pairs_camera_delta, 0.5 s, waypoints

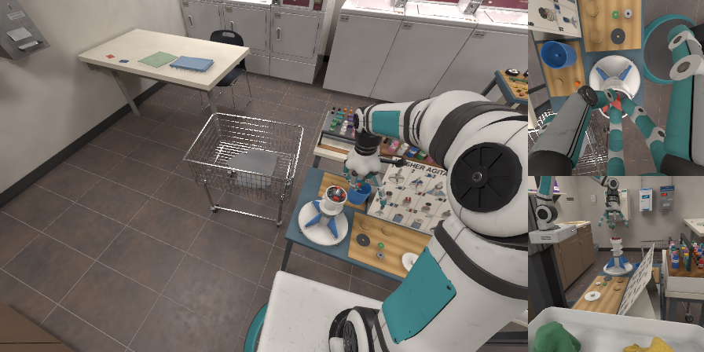R 324 26 717, 19 69 70, -97 25 1, 11, tips 0 -12 147, 93 -30 143, 8 11 148, -9 12 147, -94 -30 143. Base. Camera 1644, 0 -62 -79

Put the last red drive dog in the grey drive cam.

position x=-66 y=-9 z=+37 rotation rx=-9.3 ry=-20.9 rz=-23.5 grip=-11 thumb thumb_x=+0 thumb_y=+6 thumb_z=-3 index index_x=+0 index_y=+0 index_z=+0 middle middle_x=-7 middle_y=-5 middle_z=-5 ring ring_x=+6 ring_y=-3 ring_z=-3 little little_x=-1 little_y=+0 little_z=-1 | base forward=+0 left=+0 turn_left=+0.0
